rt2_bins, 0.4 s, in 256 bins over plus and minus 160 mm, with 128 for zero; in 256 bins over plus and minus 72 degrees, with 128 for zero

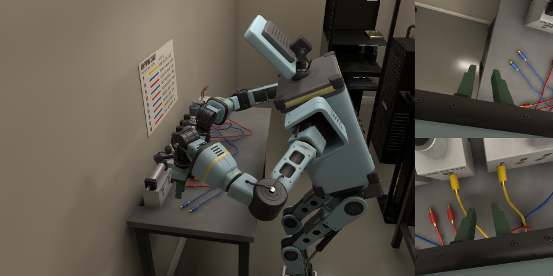R 547 35 85, 29 2 -96, 8 -100 0, 28. L 486 446 187, 17 0 -99, 2 -100 0, 28. Base. Camera 148 1340 916, 22 -85 -48, -97 -23 -4

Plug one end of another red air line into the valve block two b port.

0 118 187 115 127 133 131 189 128 128 128 128 128 128 189 128 128 128
